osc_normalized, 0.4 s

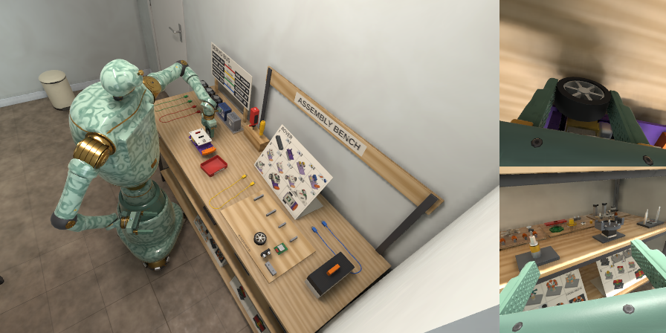R 207 -217 733, 96 26 -7, 27 -94 19, 110. L 330 386 896, 1 1 -100, 71 -71 0, 58. Base. Camera 745 -859 2033, -7 67 -74, 97 20 9

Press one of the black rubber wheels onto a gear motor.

[0.000, 0.000, 0.000, 0.000, 0.000, 0.000, -1.00, -0.016, -0.022, 0.003, 0.000, 0.000, 0.014, 0.13, 0.000, 0.000, 0.000]
